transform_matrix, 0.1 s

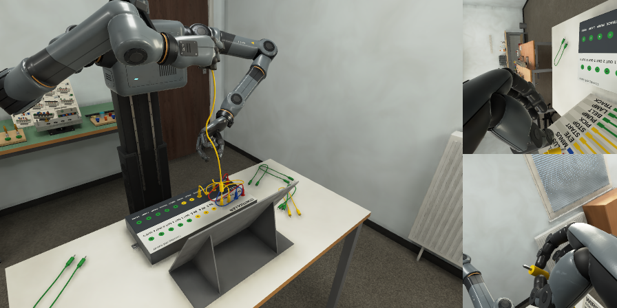R 498 -23 651, -57 70 -44, 71 69 17, 1, tips 17 33 107, 25 56 108, 6 45 65, -13 42 57. L 422 41 313, 67 -32 -67, 43 90 0, 24, tips 17 -27 124, 25 -67 124, 6 -67 125, -13 -40 67. Base. Camera 1104 -448 763, -68 57 -46, 63 77 2
right matrix: -0.418 0.707 -0.571 0.498 0.210 0.687 0.696 -0.023 0.884 0.171 -0.435 0.651; gripper: 0.001; thumb: 0.017 0.033 0.107; index: 0.025 0.056 0.108; middle: 0.006 0.045 0.065; ring: -0.013 0.042 0.057
left matrix: -0.604 0.430 0.671 0.422 0.292 0.903 -0.316 0.041 -0.742 0.005 -0.671 0.313; gripper: 0.024; thumb: 0.017 -0.027 0.124; index: 0.025 -0.067 0.124; middle: 0.006 -0.067 0.125; ring: -0.013 -0.040 0.067
base: 0.000 0.000 0.000

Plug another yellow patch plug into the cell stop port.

right gripper: 0.000; thumb: 0.018 0.036 0.106; index: 0.025 0.052 0.106
left matrix: -0.604 0.430 0.671 0.425 0.292 0.903 -0.316 0.040 -0.742 0.005 -0.671 0.310; gripper: 0.025; thumb: 0.017 -0.025 0.124; index: 0.026 -0.069 0.124; middle: 0.006 -0.068 0.125; ring: -0.013 -0.041 0.067
